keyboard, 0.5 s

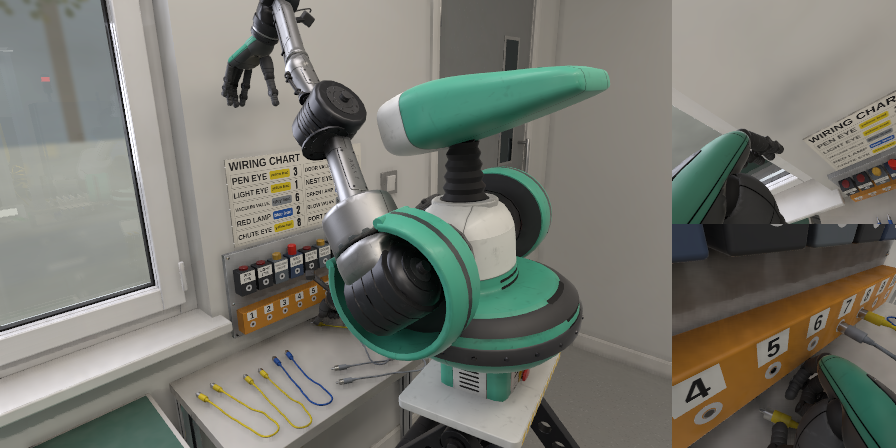R -86 642 1195, -51 85 16, 31 0 95, 14, tips 17 26 107, 17 68 107, 6 43 74, -10 41 66, -22 39 60. L -178 -24 982, -2 100 2, 79 3 -61, 96, tips 15 12 123, 21 -106 124, 4 -106 125, -13 -107 122, -28 -104 102. Base. Camera 666, -1 27 96, 100 5 0

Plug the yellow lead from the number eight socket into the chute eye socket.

R> a1 f10 w2 i1
